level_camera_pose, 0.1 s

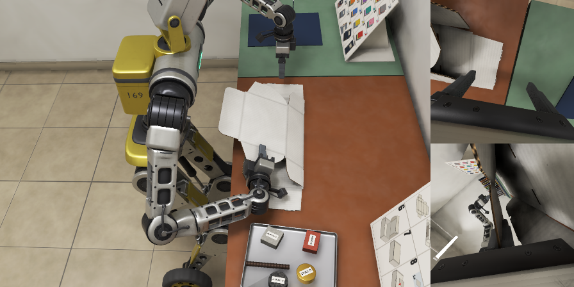R 61 1136 998, 11 6 99, -40 92 -2, 3. L 165 1135 1411, 0 100 0, 13 0 99, 110. Base. Camera 1221, -6 74 67, 100 7 0
R515784500511506599460592498003 L541784603500600500513500599110 B500500500

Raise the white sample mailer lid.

R514787500510509599463593495000
